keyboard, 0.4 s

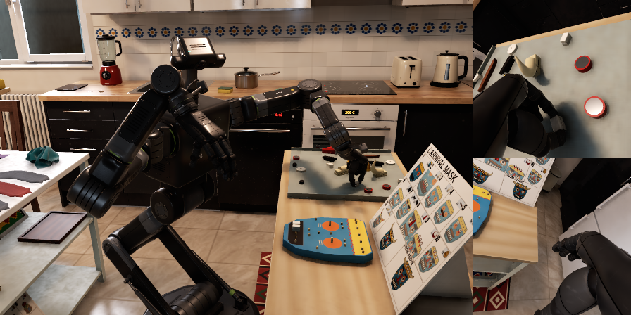R -66 361 921, 0 100 0, 83 0 -56, 96, tips 15 -12 123, 21 106 124, 4 106 125, -13 107 122, -28 104 102. L 423 624 1423, 0 100 0, -82 0 -57, 9, tips 15 -28 125, 16 -62 126, 6 -44 74, -10 -40 66, -21 -39 60. Base. Camera 651, -1 34 94, 100 3 0

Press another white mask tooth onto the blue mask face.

L> r20 x9 thumb 0 -5 -1 index 0 4 -1 middle 0 0 -5 ring 0 0 -3 little 1 0 -3
